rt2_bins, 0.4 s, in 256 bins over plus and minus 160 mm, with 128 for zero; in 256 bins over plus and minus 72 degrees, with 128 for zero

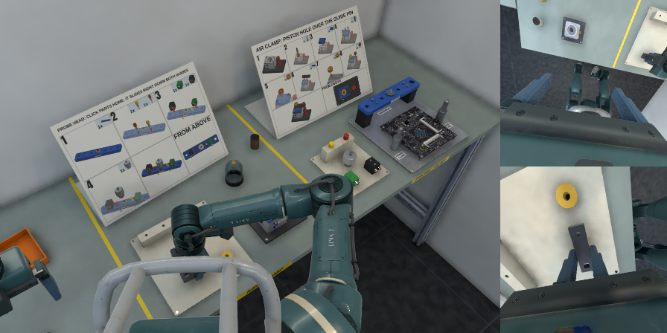R 417 -184 890, 1 0 -100, -100 8 -1, 24. L 354 137 1202, 0 0 -100, 0 -100 0, 110. Base. Camera -74 -2 1860, 54 -37 -76, -57 -82 0

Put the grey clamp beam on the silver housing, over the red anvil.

0 128 127 135 127 128 128 255 128 128 128 128 128 128 0 128 128 128
